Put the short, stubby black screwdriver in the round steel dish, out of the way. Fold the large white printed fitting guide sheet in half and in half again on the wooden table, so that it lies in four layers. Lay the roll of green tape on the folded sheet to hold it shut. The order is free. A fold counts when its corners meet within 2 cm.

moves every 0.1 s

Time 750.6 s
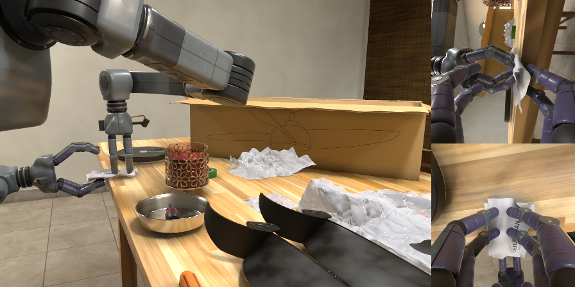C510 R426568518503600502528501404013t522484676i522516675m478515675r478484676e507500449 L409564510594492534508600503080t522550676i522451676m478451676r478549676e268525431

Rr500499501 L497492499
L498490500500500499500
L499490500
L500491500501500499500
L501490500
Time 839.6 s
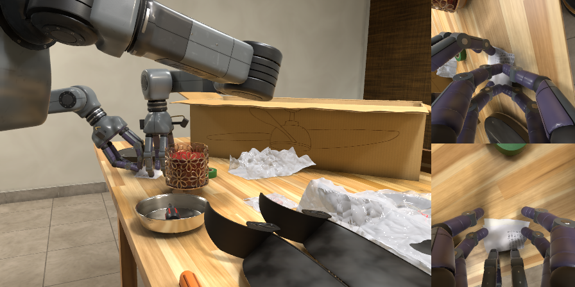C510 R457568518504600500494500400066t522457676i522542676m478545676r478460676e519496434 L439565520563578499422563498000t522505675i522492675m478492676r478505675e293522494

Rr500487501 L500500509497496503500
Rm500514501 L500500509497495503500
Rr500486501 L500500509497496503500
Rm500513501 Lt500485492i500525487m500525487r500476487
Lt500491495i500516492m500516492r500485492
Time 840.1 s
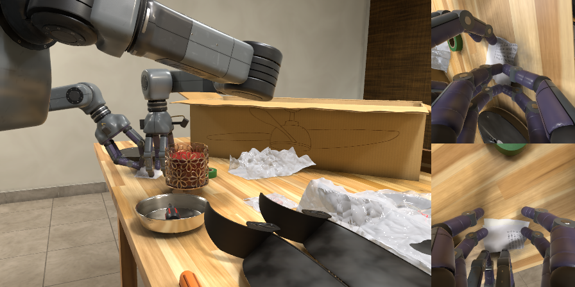C510 R457568518504600499494500400066t522457676i522542676m478545676r478460676e519496434 L439566524559581499420558490000t522505675i522492675m478492676r478505675e296523496

Rr500485500 Lt500498498i500506497m500506497r500495497
Rm500512500 Lt500496497i500509496m500509495r500492495
Lt500487493i500520490m500520489r500480489
L501502500498499500500t500480490i500529484m500529484r500471483
Rm500510501 L501504499497499500500m500529484
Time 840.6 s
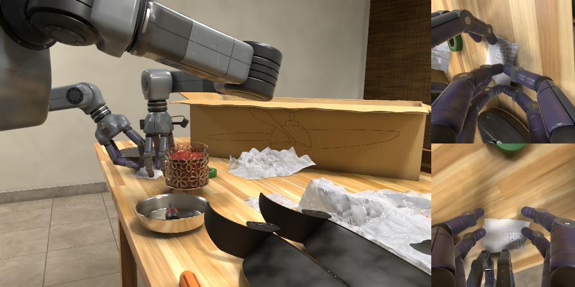C510 R457568518504600499495499400066t522457676i522542676m478545676r478455676e519496435 L439566524559581498420558489000t522506675i522493675m478493675r478506675e296523496

Rr500490501 L500505498497500500500
Rm500509501r500491501 L500505498497500500500t500481490r500471484
L500505499497500500500t500480490i500529484
Rm500508501r500492501 L500504499497500499500
Lm500529484
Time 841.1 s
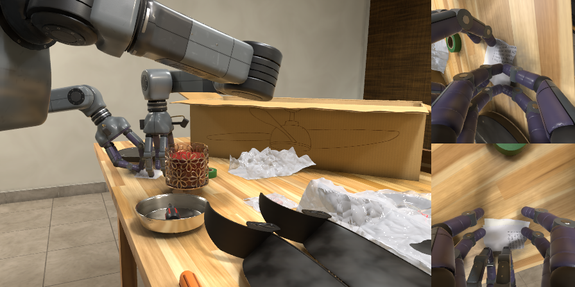C510 R457568518504600499495499400066t522457676i522542676m478545676r478455676e519496435 L439568523560580494420558485000t522505675i522493675m478492675r478505675e296523496

R501504499501500499500m500507501r500493501
R501502498505499499500
R501500497510500498500m500503500r500497500
R501498495515501498500t500504500i500494500m500494500r500509499 L500503499
R501498494516502498500t500511498i500484497m500483497r500520497
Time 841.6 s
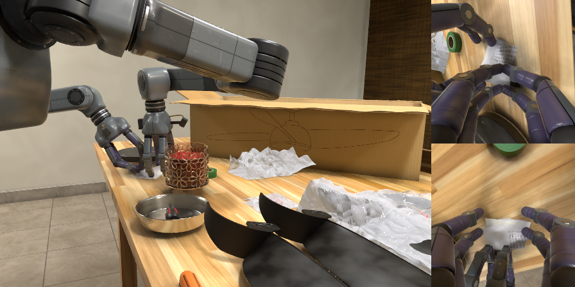C510 R457567518506599512494513401065t522458676i522542676m478546676r478450676e522495428 L439568523560580494420559485000t522505675i522493675m478492675r478505675e296523495

R501500496511502499500t500517496i500475494m500474495r500529494
Rt500497501i500505501m500500501r500502501
R502501500501504500500t500491502i500513503r500492502
R503500498501508500500t500491503i500515504r500489503
R503501497501509499500t500497500i500506501m500511502r500495500
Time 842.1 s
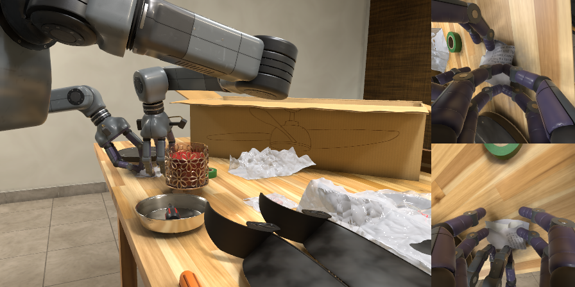C510 R458566517508597522487523403060t522460676i522539676m478536675r478460676e524494424 L439568523560580494420559485000t522505675i522493675m478492675r478505675e296523495

R502502497500509499500m500510502r500499500
R502502496500509500500m500510502
R503502496500509500500t500501500i500500499
R503503496500509499500t500501500m500509501
R502503496500508499500m500509501
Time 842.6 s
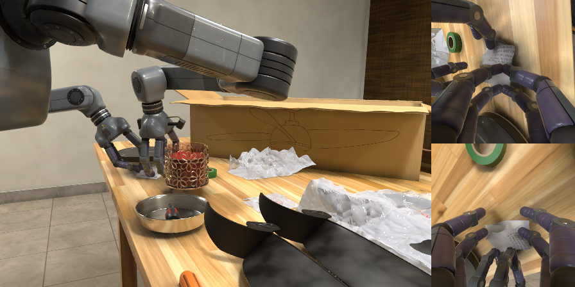C510 R459566515512597521470523407061t522460676i522540676m478539676r478459676e524495424 L439568523560580494420559485000t522505675i522493675m478492675r478505675e296523495

R502503497500505499500
Ri500500501m500510501
hold
hold
R501504500495499501500t500501500i500499500m500503501r500502500
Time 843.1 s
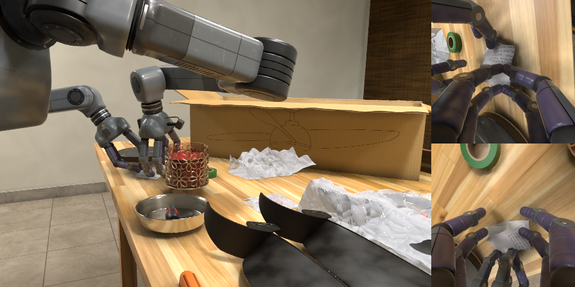C510 R460566515512597519466523409061t522460676i522540676m478539676r478459676e524495424 L439568523560580494420559485000t522505675i522493675m478492675r478505675e296523495

R501506501490498503500m500501500r500501500
R501507502489498503500r500501500
R501506502489498503500i500499500m500501501r500501500
R501506502489499504500m500502501
R501506502489499504500
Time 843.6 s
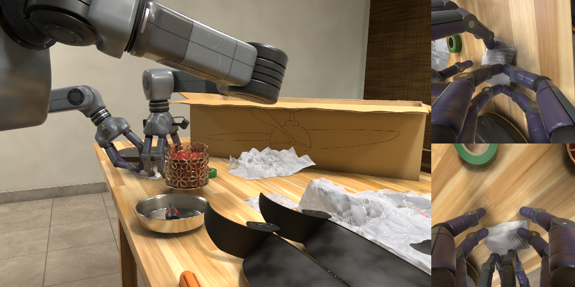C510 R460568515504600499467501406059t522461676i522539676m478537675r478461676e521497430 L439568523560580494420559485000t522505675i522493675m478492675r478505675e296523495

R501504500493499502500m500504501
R500504499m500504501r500499500 L500503500
R499504499499497499500m500503501
R499504500499495499500t500499500i500501500m500503501r500499501
R499504501499494500500
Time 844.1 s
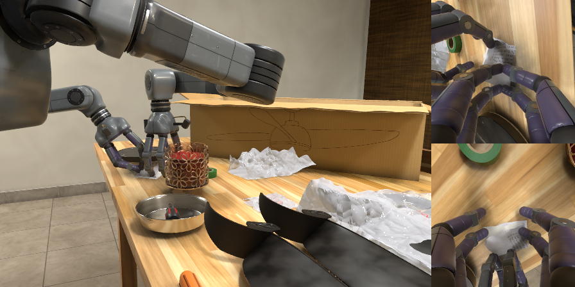C510 R460568516504600496472498404060t522461676i522539676m478540676r478461675e519497432 L439568523560580494420559485000t522505675i522493675m478492675r478505675e296523495

R498504501499494500500m500504500r500498501
R498504501499494499500t500499500i500501500r500498501
R498504501499494499500t500499500i500501500m500504500r500497501
R498504502499494500500
R498504501499495500500i500501500r500496502
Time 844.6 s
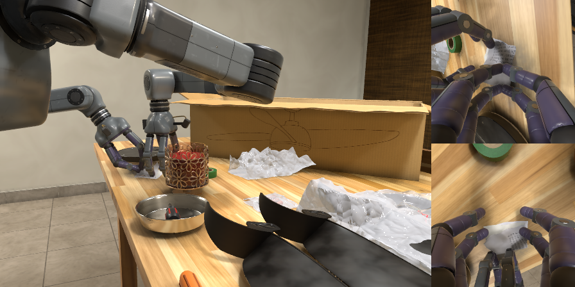C510 R459568517504600497481498402062t522459676i522540676m478541676r478461675e519497433 L439568522560580494420559485000t522505675i522493675m478492675r478505675e296523495

hold
R499504500498498500500
Rr500495501
hold
hold
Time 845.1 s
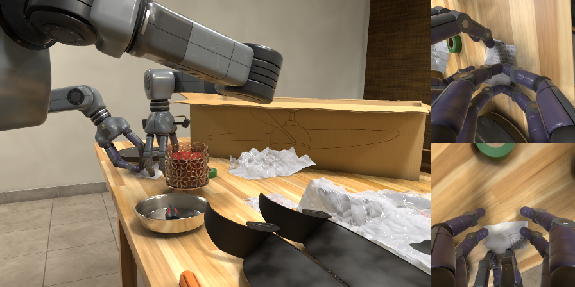C510 R459568517504600497482498402062t522459676i522541676m478542676r478460676e519497434 L439568523560580494420559485000t522505675i522493675m478492675r478505675e296523495

R499502498506499498500m500501500r500495502
R499500496511500497500
R499499497508500498500m500500501e507495489
Rr500502499
Rr500503499
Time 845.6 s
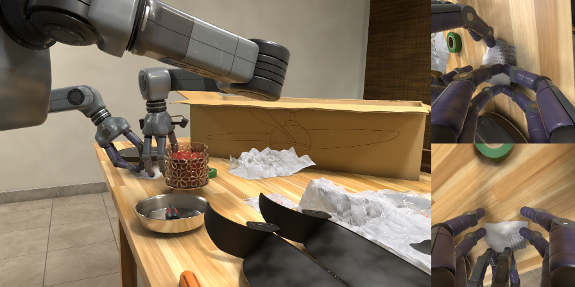C510 R459567516506599508483509402062t522459676i522541676m478542676r478457677e521495429 L439568523560580494420559485000t522505675i522493675m478492675r478505675e296523495

Rt500501500i500499500m500498500r500504499
R501503499501503500500t500503499i500495499m500495499r500505498
R502503498501506500500t500502500i500498500m500497500r500503499
R502502497501506499500t500504500i500493499m500493500r500507499
R501502498501506499500t500500501i500500501m500498501r500500501
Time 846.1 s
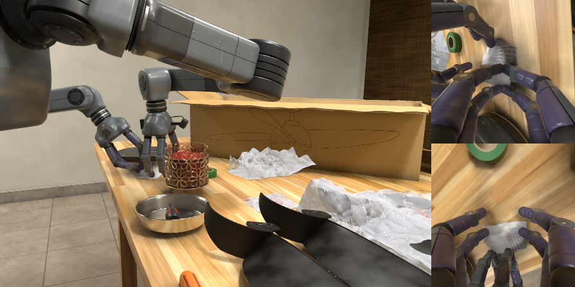C510 R459567515507599508475509404054t522463676i522536675m478539675r478463675e522496429 L439568523560580494420559485000t522505675i522493675m478492675r478505675e296523495

R501502499t500504499i500493499m500494499r500506499
Rt500499500i500503500m500500501r500498500
Rr500498500
hold
Rm500501501
hold
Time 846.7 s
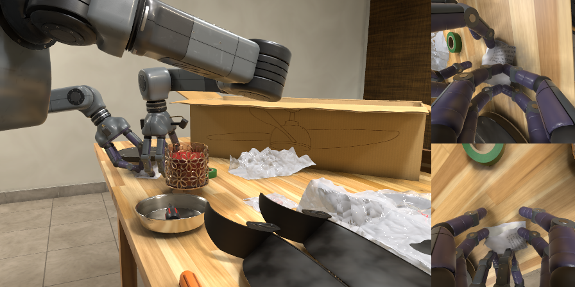C510 R459567515507599508474509404057t522462676i522538675m478538676r478462676e522496428 L439568523560580494420559485000t522505675i522493675m478492675r478505675e296523495

R500502500499501500500
R500503501496501501500
R501504501493500502500m500502501
R501504502491500502500
R501504502491501502500
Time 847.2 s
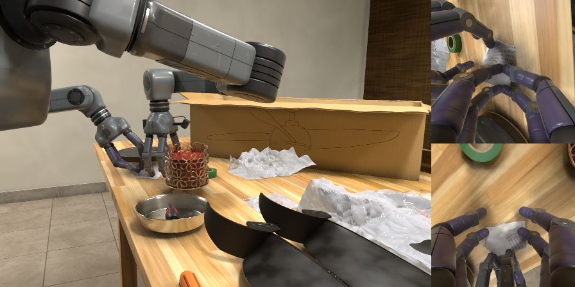C510 R459568515504600496472498404057t522462676i522538675m478538676r478462675e520496432 L439568523560580494420559485000t522505675i522493675m478492675r478505675e296523495

hold
R500503499498500500500
R500503499r500499501
R500503499499499500500
R500503500499498500500r500499502
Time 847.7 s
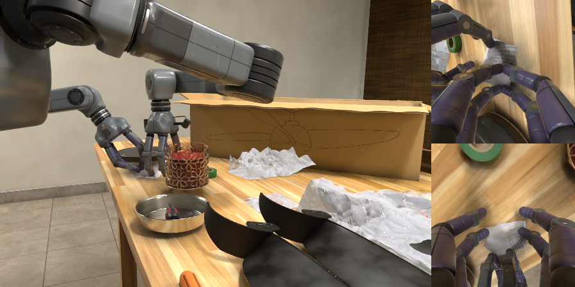C510 R459568515503600494473495404057t522462676i522538675m478539677r478462675e519497433 L439568523560580494420559485000t522505675i522493675m478492675r478505675e296523495

R499503500499496500500
R498503500499495500500
R498504501499495500500m500500499
R497504501499495499500
R497504500498494499500
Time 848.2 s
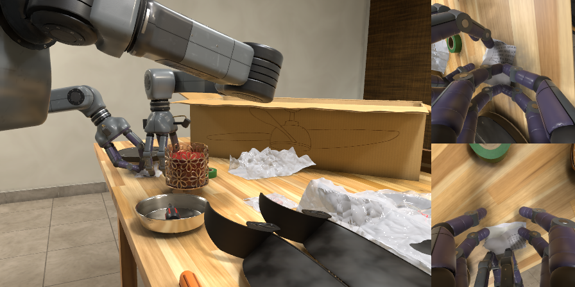C510 R459568516504600495480496402057t522462676i522538675m478539676r478463676e519497434 L439568523560580494420559485000t522505675i522493675m478492675r478505675e296523495

R497504500498494500500
R497504500499495500500m500499500
hold
R498504499498498500500
Rr500498501
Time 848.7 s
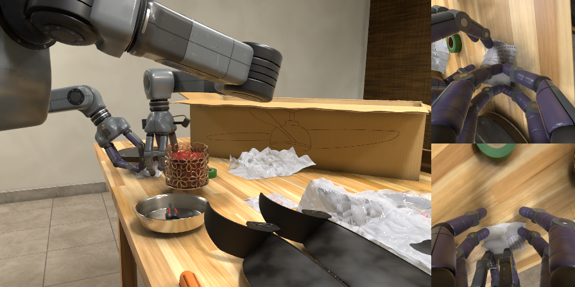C510 R459568516505600495485496401057t522462676i522538675m478538676r478462676e519496434 L439568523560580494420559485000t522505675i522493675m478492675r478505675e296523495

hold
hold
R498505499500499500500
R498505499501500500500r500498501
R499505498502501500500
R500505499502500499500 L500503500500500501500
